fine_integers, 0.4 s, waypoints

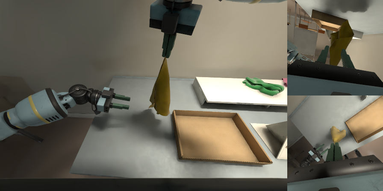R 495 -75 433, 17 0 -99, -42 -91 -7, 2. L 478 78 200, -1 -96 -26, 100 -1 0, 40. Base. Head 0 46. Camera 165 0 572, 70 0 -72, 0 -100 0
49487,-7531,43262,-30214,6748,-2625,163,47849,7844,19964,14088,13991,-10769,4012,0,0,0,-9,7979

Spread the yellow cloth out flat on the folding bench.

49540,-7528,43283,-30263,6532,-2626,177,46666,3760,19524,13173,13861,-10616,3645,0,-76,-1,-83,7997
